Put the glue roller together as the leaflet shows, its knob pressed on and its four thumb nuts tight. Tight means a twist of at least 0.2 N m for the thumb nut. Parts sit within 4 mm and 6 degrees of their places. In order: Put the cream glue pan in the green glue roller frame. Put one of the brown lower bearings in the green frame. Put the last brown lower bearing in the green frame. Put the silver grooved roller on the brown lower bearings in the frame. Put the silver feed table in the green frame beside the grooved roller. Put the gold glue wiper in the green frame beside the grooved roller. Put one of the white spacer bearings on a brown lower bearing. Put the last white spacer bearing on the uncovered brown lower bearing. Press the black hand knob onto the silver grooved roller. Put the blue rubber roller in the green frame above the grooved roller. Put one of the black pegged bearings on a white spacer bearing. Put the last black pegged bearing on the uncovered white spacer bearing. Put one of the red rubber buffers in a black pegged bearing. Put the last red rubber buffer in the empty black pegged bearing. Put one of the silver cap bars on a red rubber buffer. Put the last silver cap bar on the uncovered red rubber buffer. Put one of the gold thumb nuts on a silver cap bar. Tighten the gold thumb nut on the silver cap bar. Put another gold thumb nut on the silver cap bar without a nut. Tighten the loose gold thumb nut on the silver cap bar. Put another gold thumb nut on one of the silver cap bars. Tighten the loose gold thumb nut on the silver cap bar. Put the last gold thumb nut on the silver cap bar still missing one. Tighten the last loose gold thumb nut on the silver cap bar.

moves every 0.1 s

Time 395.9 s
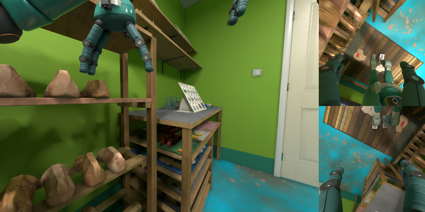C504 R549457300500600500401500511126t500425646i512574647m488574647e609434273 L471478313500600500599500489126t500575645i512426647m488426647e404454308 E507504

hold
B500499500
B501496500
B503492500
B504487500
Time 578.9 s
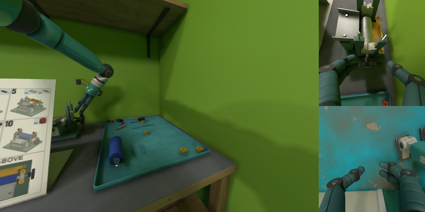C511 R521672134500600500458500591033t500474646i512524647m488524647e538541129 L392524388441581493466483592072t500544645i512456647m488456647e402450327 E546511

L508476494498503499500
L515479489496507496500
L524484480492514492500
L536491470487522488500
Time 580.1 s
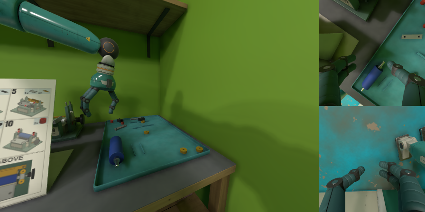C511 R521672134500600500458500591033t500474646i512524647m488524647e538541130 L438523351480598499561514578072t500545645i512456647m488456647e389447314 E546511

L539532467496529487500
L536531471498526488500
L529526478499521490500
L520519485499515493500
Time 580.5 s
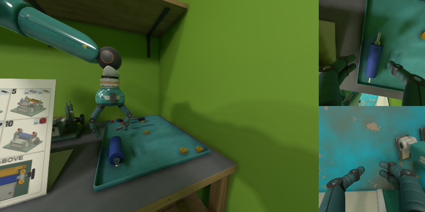C511 R521672135500600500458500591033t500474646i512524647m488524647e538541130 L453535340495600500586504551072t500545645i512456647m488456647e392447317 E546511

L512512491499509495500
L505505496
hold
L500500500500500500500
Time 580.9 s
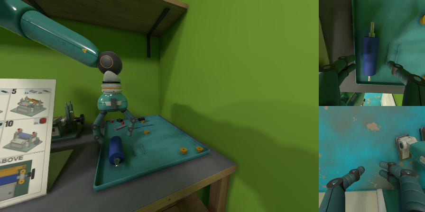C511 R521672135500600500458500591033t500474646i512524647m488524647e538541130 L457539337501600500591500541072t500545645i512456647m488456647e393447318 E546511

hold
L499505500t500495501i500505500m500505500
L497514499501501501500
L496520499t500495501i500505500m500505500
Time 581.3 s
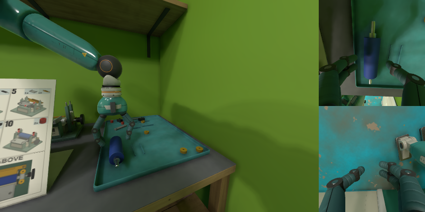C511 R521672134500600500458500591033t500474646i512524647m488524647e538541130 L457543336500600500592500540064t500540646i512459647m488459647e394448319 E546511

L498521499t500496500i500505500m500505500
L500519500i500502500m500502500
L500515500t500488498i500509499m500509499
L500509500t500497500i500503500m500503500
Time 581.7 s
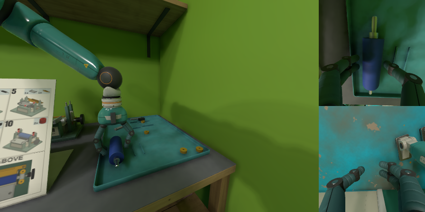C511 R521672134500600500458500591033t500474646i512524647m488524647e538541129 L456551336500600500592500540050t500533645i512466647m488466646e397449322 E546511

L499504500t500501500i500501500m500501500
hold
Lt500503500
hold
Lt500495500i500505500m500505500
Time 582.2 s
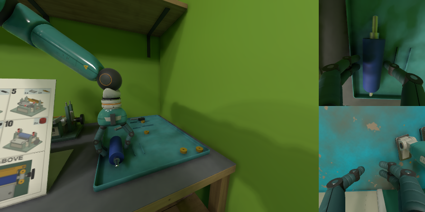C511 R521672135500600500458500591033t500474646i512524647m488524647e538541130 L456551336500600501592500540054t500536645i512465647m488465646e397449323 E546511

Lt500495500
Lt500495500i500505500m500505500
Lt500495500i500505500m500505500
Lt500495500i500505500m500505500
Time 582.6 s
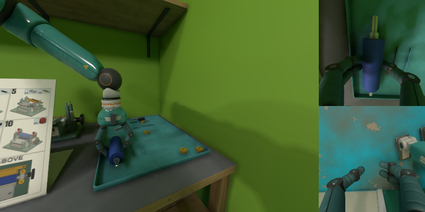C511 R521672134500600500458500591033t500474646i512524647m488524647e538541129 L456551336500600501592500540042t500530646i512471647m488471647e397449323 E546511

Lt500501500i500505500m500505500
Lt500499500i500501500m500501500
Lt500487497i500509498m500508498
Lt500475492i500517495m500516495
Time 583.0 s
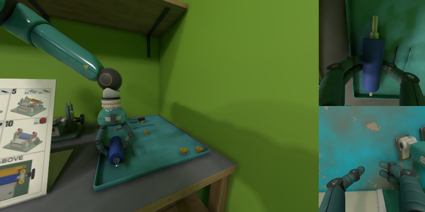C511 R521672134500600500458500591033t500474646i512524647m488524647e538541129 L456551336500600501592500540039t500529646i512474647m488474646e397449323 E546511

Lt500467486i500524491m500523492
hold
Li500525491m500524492
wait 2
L500494499
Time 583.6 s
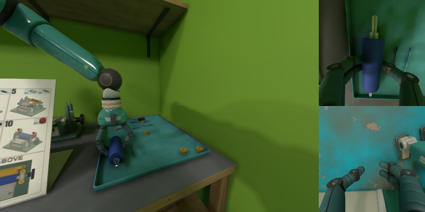C511 R521672134500600500458500591033t500474646i512524647m488524647e538541129 L456551336500600501592500540037t500528645i512474646m488474646e397449323 E546511

L500484499500499500500
L500474501
L498467503500498500500e484498485
L494463509500495500500e482500483
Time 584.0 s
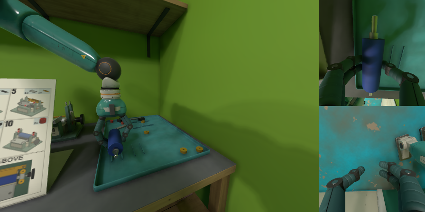C511 R521672134500600500458500591033t500474646i512524647m488524647e538541129 L456541337500600501591500542037t500528645i512474646m488474646e393447318 E546511

L489463516500490500500
L483463526500484500500
L477465535499479500500
L474465541500477500500
